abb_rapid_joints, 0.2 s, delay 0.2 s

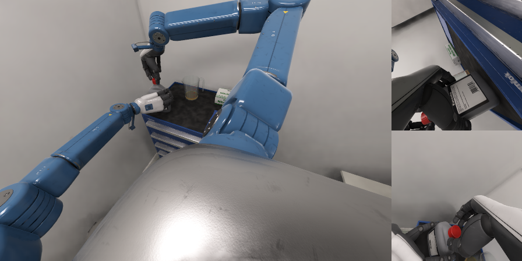R joints 24 109 -25 118 74 -59 57, 587 -633 231, 0 0 -100, 90 -44 0, 46, tips 22 32 176, 30 100 178, 6 100 178, -18 101 173, -39 104 155. L joints 72 -22 -95 53 -18 28 6, 582 -630 105, 38 -90 -21, 92 39 1, 110, tips 21 -2 177, 29 -133 178, 6 -133 178, -18 -134 173, -39 -131 154. Torso joints 455. Camera 88 -79 605, 26 -60 -76, -92 -40 0
T_ROB_R: MoveAbsJ [23.7,108.8,-24.6,118.4,74.2,-58.5,56.8], vmax, fine, tool0;
T_ROB_R: g_MoveTo 46.3;
T_ROB_R: Set_thumb [21.5,32.3,176.3];
T_ROB_R: Set_index [30.1,99.7,178.3];
T_ROB_R: Set_middle [5.8,100.2,178.1];
T_ROB_R: Set_ring [-18.1,100.7,172.7];
T_ROB_R: Set_little [-39.3,103.6,154.9];
T_ROB_L: MoveAbsJ [71.8,-22.0,-95.4,52.8,-18.3,27.5,5.8], vmax, fine, tool0;
T_ROB_L: g_MoveTo 109.8;
T_ROB_L: Set_thumb [21.3,-2.1,176.9];
T_ROB_L: Set_index [29.4,-132.9,178.5];
T_ROB_L: Set_middle [5.6,-133.5,178.1];
T_ROB_L: Set_ring [-17.5,-133.6,172.7];
T_ROB_L: Set_little [-39.2,-130.7,153.5];
Set_torso [454.8];

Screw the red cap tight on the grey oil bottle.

T_ROB_R: MoveAbsJ [31.2,108.9,-33.2,112.5,95.6,-46.9,14.3], vmax, fine, tool0;
T_ROB_R: g_MoveTo 46.2;
T_ROB_R: Set_thumb [21.4,31.6,176.4];
T_ROB_R: Set_middle [5.8,100.1,178.0];
T_ROB_R: Set_ring [-18.1,100.8,172.6];
T_ROB_R: Set_little [-39.3,103.8,154.9];
T_ROB_L: MoveAbsJ [71.8,-22.0,-95.4,52.9,-18.3,27.5,5.8], vmax, fine, tool0;
T_ROB_L: g_MoveTo 94.9;
T_ROB_L: Set_thumb [20.9,-43.1,174.8];
T_ROB_L: Set_index [29.5,-111.0,179.3];
T_ROB_L: Set_middle [6.5,-120.7,177.1];
T_ROB_L: Set_ring [-17.0,-128.1,173.0];
